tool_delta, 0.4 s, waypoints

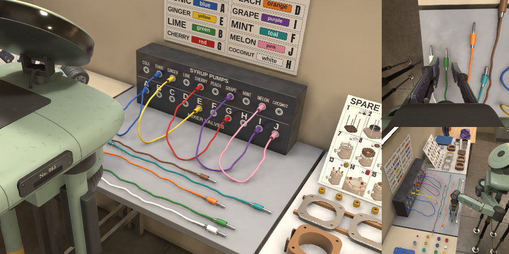R -368 845 1282, -18 98 12, 55 0 84, 28. Base. Camera 923, 2 52 85, 100 -4 0

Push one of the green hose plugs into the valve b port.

R482502525500500500500 B500500500
